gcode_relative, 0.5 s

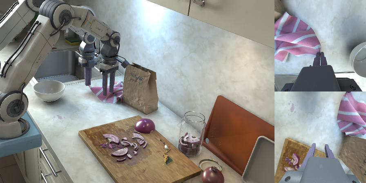R 730 -45 128, 0 0 -100, 94 34 0, 32. L 737 178 69, 1 0 -100, -100 -3 -1, 2. Camera 106 -1168 780, 51 73 -45, 84 -54 8

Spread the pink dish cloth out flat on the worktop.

T2 G91 G1 X-56.6 Y4.9 Z77.0 A0.0 B0.0 C0.0 S1.2
